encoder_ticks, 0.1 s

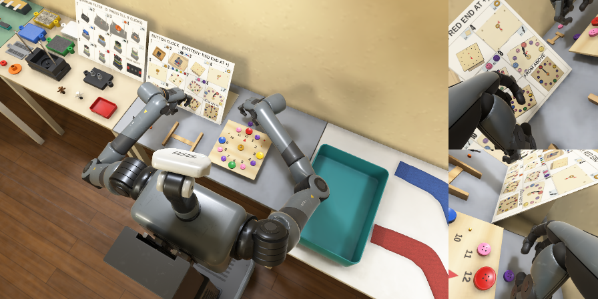R joints 55 24 -53 84 65 -61 -12, 603 77 79, -1 -1 -100, 34 94 -1, 18, tips 17 23 107, 26 70 109, 6 44 75, -13 40 67. L joints -9 47 7 126 49 -74 4, 490 362 108, 0 0 -100, -96 27 0, 18, tips 17 -23 108, 26 -70 109, 6 -44 75, -13 -40 66. Torso joints 608. Base. Camera -97 -221 1283, 38 24 -89, 48 -88 -4
2671,2321,1440,3003,2789,1353,1911,18,17,23,107,26,70,109,6,44,75,-13,40,67,1950,2586,2132,3482,2611,1210,2098,18,17,-23,108,26,-70,109,6,-44,75,-13,-40,66,608,0,0,2048

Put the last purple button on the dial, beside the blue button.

2667,2329,1441,3023,2782,1350,1923,18,18,23,107,26,71,110,6,43,75,-13,40,66,1939,2585,2141,3494,2612,1209,2098,18,17,-23,107,26,-70,109,6,-44,75,-13,-40,67,608,22,0,2048
